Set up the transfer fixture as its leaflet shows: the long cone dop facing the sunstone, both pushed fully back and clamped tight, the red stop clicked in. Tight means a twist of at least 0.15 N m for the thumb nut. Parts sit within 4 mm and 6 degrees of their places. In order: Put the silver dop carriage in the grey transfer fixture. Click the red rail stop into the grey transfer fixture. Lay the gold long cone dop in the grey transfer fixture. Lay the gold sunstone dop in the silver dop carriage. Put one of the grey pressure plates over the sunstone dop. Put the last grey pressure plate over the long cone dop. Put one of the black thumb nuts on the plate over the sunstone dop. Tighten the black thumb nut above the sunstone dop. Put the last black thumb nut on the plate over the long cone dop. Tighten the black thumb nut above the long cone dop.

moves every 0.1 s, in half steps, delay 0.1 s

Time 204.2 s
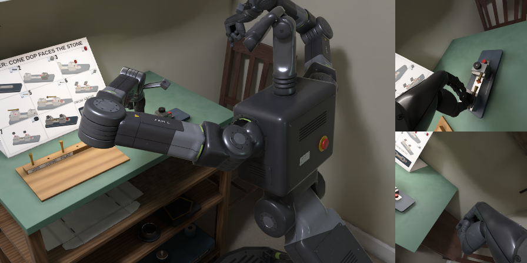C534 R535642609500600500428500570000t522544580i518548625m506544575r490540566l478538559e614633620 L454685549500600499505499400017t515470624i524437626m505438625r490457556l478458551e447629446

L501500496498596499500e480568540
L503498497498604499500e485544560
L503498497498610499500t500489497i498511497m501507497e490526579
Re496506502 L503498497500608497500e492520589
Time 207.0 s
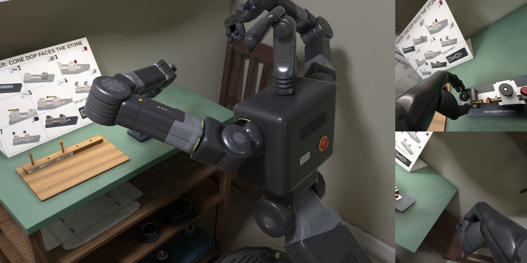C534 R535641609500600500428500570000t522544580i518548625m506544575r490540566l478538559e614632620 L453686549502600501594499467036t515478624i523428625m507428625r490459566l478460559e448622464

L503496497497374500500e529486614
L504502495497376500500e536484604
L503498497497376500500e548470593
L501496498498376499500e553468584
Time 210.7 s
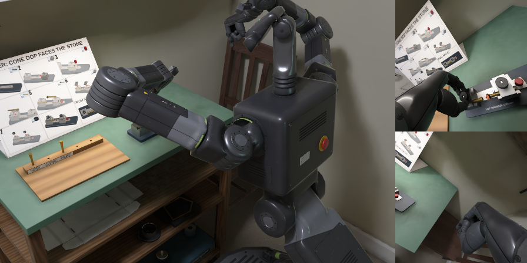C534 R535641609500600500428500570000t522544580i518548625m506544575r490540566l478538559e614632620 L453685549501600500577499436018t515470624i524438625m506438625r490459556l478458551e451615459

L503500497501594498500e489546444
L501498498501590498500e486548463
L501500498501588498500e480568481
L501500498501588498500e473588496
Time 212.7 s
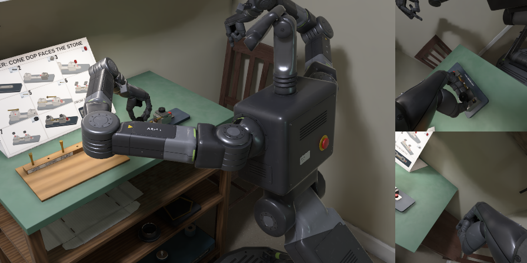C534 R535641609500600500428500570000t522544580i518548625m506544575r490540566l478538559e615632620 L454685548500600498421499438021t513472624i524436625m505436625r490457556l478458551e442645461

L500498497500390500500t500506500i500493500m500493500r500501502l500501501e512464428
L501496498502396501500t501505500i500492499m501493499r500502504l500502504e514460447
L503494500502404501500m501494499r500503504l500501503e515458466
L503496500502408501500i500498500m501498500r500501506l501501505e511464483
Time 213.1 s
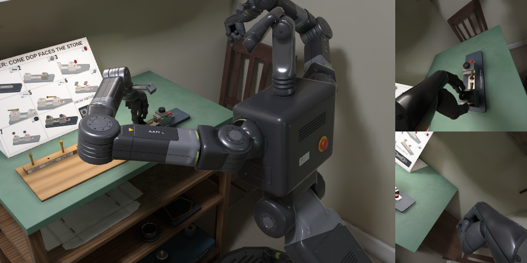C534 R535641608500600500428500570000t522544580i518548625m506544575r490540566l478538559e614632620 L454686548501600498480498402034t514477624i524429625m506429625r490459559l478460554e444639448

L504498501503408500500r500501504e509462502
L503498503502406501500r500501503l501501504e508454522
L502494501502402501500r500500502l500500502e507452542
L500498500500398500500r500500502l500500502e505456563
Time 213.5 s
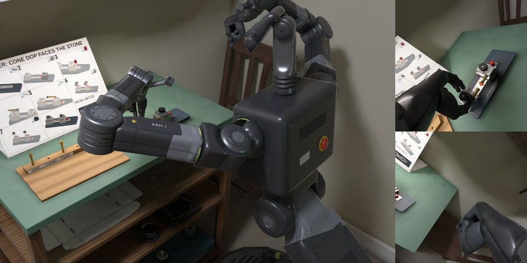C534 R535641609500600500428500570000t522544580i518548625m506544575r490540566l478538559e614632620 L454686549501600499540499408036t515478624i524428625m507428625r490461564l479461558e446631447

L500496500500388500500e508456586
L502496501500382500500r500499501e513454608
L503498500499378502500e518462620
L503496500499376502500e524470623
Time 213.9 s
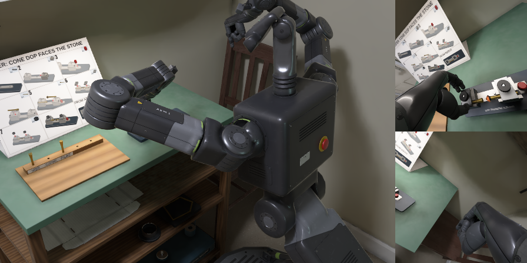C534 R535641609500600500428500570000t522544580i518548625m506544575r490540566l478538559e614632620 L453685549502600501591499459036t515478624i524428625m507428625r490460566l478461560e447623462

L503500497497374500500e528484618
L503500497498376499500e537478607
L503500497497376497500e549468599
L503496497498374499500e553466590
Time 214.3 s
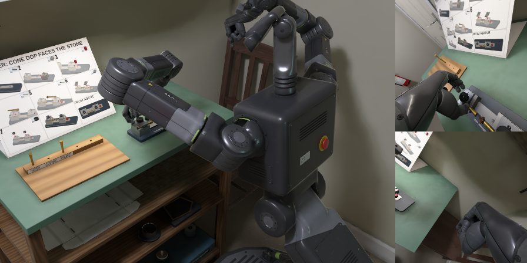C534 R535641609500600500428500570000t522544580i518548625m506544575r490540566l478538559e614632620 L452686548500600502592499539036t515478624i524428625m507428625r490460566l478461560e453618483

L503498497498374499500e545484578
L501496498500390500500e533494558
L501498498500434500500e519500534
L500498497500474500500
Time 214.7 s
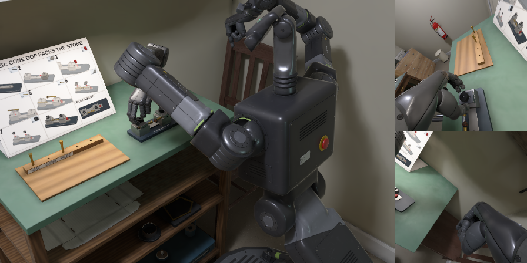C534 R535641609500600500428500570000t522544580i518548625m506544575r490540566l478538559e615632620 L452685548500600501538499592036t515478624i524428625m507428625r490460566l478461560e462613497

hold
hold
Lt500499500i500501500m500501500
Lt500495500i500505500m500505500
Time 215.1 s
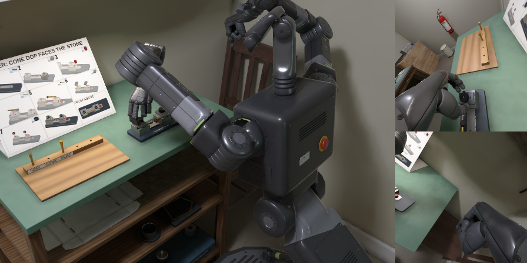C534 R535641609500600500428500570000t522544580i518548625m506544575r490540566l478538559e614632620 L452685548499600501533499594036t515478624i524428625m507428625r490460566l478461560e463613499

hold
Lt500496500i500505500m500505500
Lt500496500i500505500m500505500
Lt500496500i500505500m500505500
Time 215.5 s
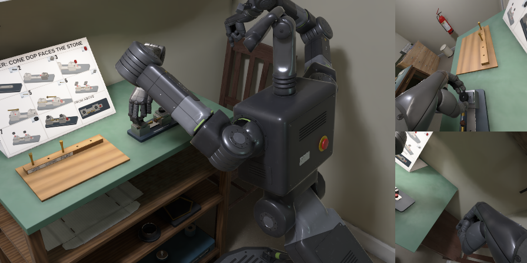C534 R535641609500600500428500570000t522544580i518548625m506544575r490540566l478538559e614632620 L452685548500600501533499594025t515473624i524433625m507434625r490460566l478461560e463613499

Lt500501500i500505500m500505500
Li500505500m500505500
Lt500497499i499501499m500501499
L501498498500500500500t501490498i499502499m500503498r500500499l500500499
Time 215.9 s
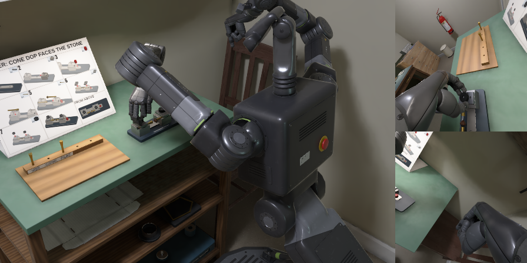C534 R535641609500600500428500570000t522544580i518548625m506544575r490540566l478538559e614632620 L452685547500600501533499594021t515474625i524438626m507438626r490460566l478461560e463613499

Lt501485496i499505498m499505497r500500497l501500497
Lt501485496i499507498m499506497
Lr500500497l501499497
L501498496500512500500m500506498r500500497
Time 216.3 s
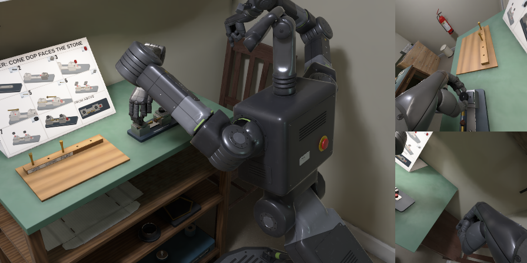C534 R535641609500600500428500570000t522544580i518548625m506544575r490540566l478538559e614632620 L452685548500600501533500594018t515471624i524438625m506438625r490460563l479461557e463613499

L501498496500528500500l500500498
L500498497500556500500r500500497l500500498
L500498497500584500500
L498498496501604498500r500499497l500499498e489474447
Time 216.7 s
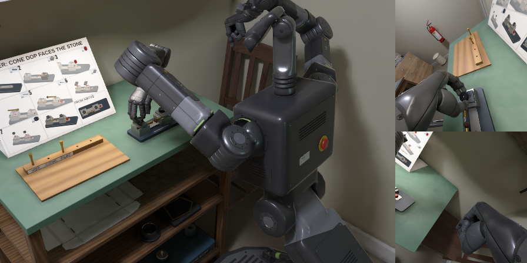C534 R535641609500600500428500570000t522544580i518548625m506544575r490540566l478538559e614632620 L452685548500600500556500583018t515471624i524438625m506439625r490460559l479460554e462612497

L498498496501612498500e485476433
L498498496500612500500e481484422
L500498497502614501500r499499499l500499498e474498412
L500498497502612501500e469508402
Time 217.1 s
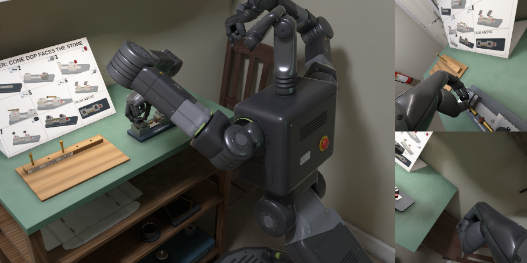C534 R535642609500600500428500570000t522544580i518548625m506544575r490540566l478538559e615632620 L452685549501600500597499523018t515471624i524438625m506439625r490459557l479459552e460608485

L500498497501612498500e468520394
L501498496501612498500t500486496r500499499e467532391
L501498496501614498500e471544389
L503498497501608498500e477546401
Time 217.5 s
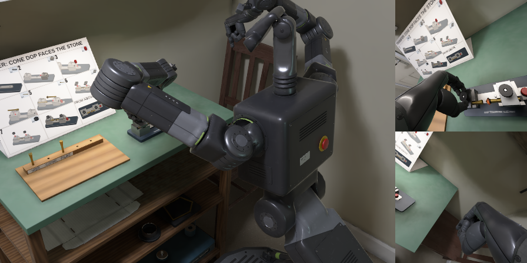C534 R535641609500600500428500570000t522544580i518548625m506544575r490540566l478538559e614632620 L453685549502600500587499450018t515470624i524437625m506439625r490458556l478458551e453611466

L501500498500604500500e483550419
L501498498501598498500t499488497i498509498e486546437
L501498498501592498500e485552455
L501498498501588498500e478570470
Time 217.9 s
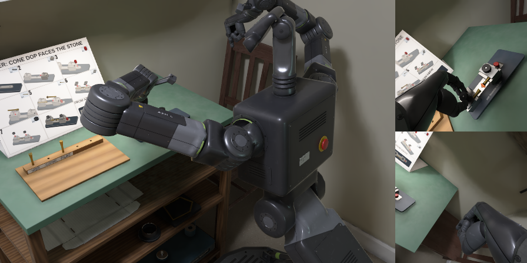C534 R535641609500600500428500570000t522544580i518548625m506544575r490540566l478538559e614633620 L454685549501600499536499407018t514470624i524437626m506438625r490457556l478458551e450620450

L501500498501586498500e472590487
L500498497501588498500e473600504
L500498497501594498500e475592524
L500500497500602500500e479572548
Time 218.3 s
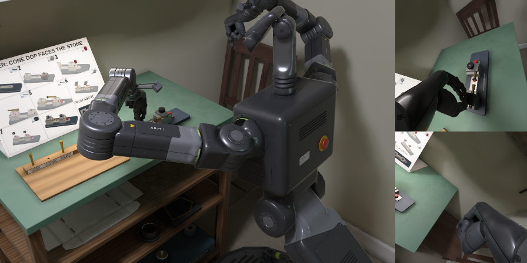C534 R535641609500600500428500570000t522544580i518548625m506544575r490540566l478538559e614632620 L454685548500600499479499402018t513470624i524438626m506438625r490457556l478458551e445635447

L500500497498610499500e486544568
L501500496500614500500e491524588
L501498496501598498500e496512581
L501498496500560500500
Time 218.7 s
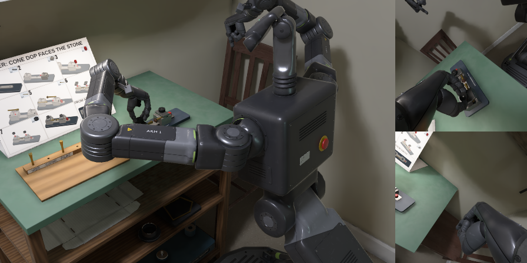C534 R535641609500600500428500570000t522544580i518548625m506544575r490540566l478538559e614632620 L454685548500600499419500441018t513470624i524438626m506438625r490457556l478458551e442645458

hold
Lt503488497i499508497
hold
Lt503489497i499507498m500506498
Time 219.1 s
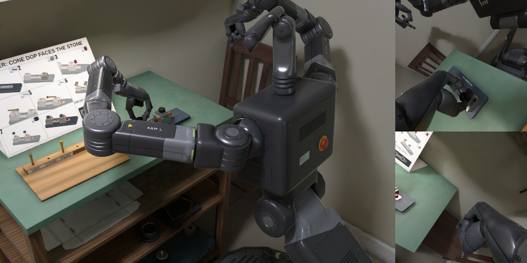C534 R535641609500600500428500570000t522544580i518548625m506544575r490540566l478538559e614632620 L454685548500600499410500456017t513470624i524438625m506438625r490457556l478458551e442646465

L501498496500496500500t501495499i499503499m500502499
L501498496500490500500t499500500i500499500m500499500
L501498496500476500500t500501500i500499500m500499500
L500498497499460502500t500502500i500498500m500498500
L501500498499430502500t501502500i500498500m500498500
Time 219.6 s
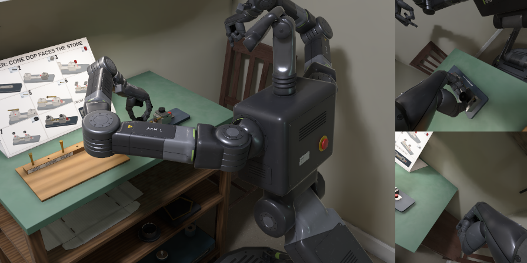C534 R535641609500600500428500570000t522544580i518548625m506544575r490540566l478538559e614632620 L454685547501600499413500450020t512471624i524436626m506436626r490457556l478458551e442646463

L501500498499400502500t501504500i500495500m500496500e508480424
L501496498502390501500t501506500i500492500m500493500r500502503l500501501e512466425
L501494498502394501500t502505500i500494500r500502506l501502505e514458442
L503496500503402500500m500497500l500502504e513462462
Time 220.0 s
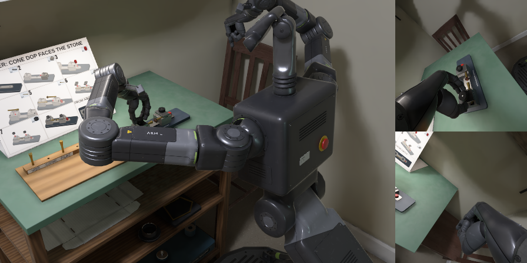C534 R535641608500600500428500570000t522544580i518548625m506544575r490540566l478538559e614632620 L454686548500600498454498411030t513476624i524431626m506431626r490458557l478459551e443643451

L503498500503406500500l501502504
L503496500502408501500r500500502l501502503
L503498500500408500500r500500502e505462519
L502496501500404500500r500500502l500500502e504456539
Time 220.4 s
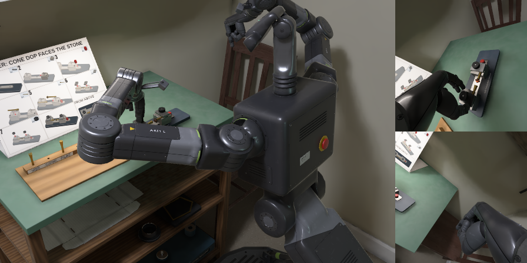C534 R535641609500600500428500570000t522544580i518548625m506544575r490540566l478538559e614632620 L454686548501600499515499401036t515478624i524428626m506428626r490460562l479462557e445636446

L502496501500400500500r500500502e505452558
L500498500499392502500r500500502e506456582
L500496500499382502500l500499501e509456603
L500498500499378502500r500500501e516460616
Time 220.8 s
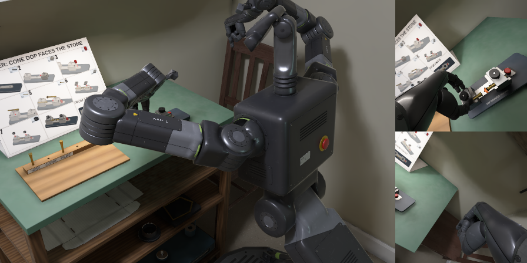C534 R535641609500600500428500570000t522544580i518548625m506544575r490540566l478538559e614632620 L453685549502600500573498431036t515478624i524428626m506428626r490460565l479462559e446628456

L503496500499376502500e521468620
L503500497497376500500e528476618
L503498497497374500500e540466612
L503500497497376500500e552456601
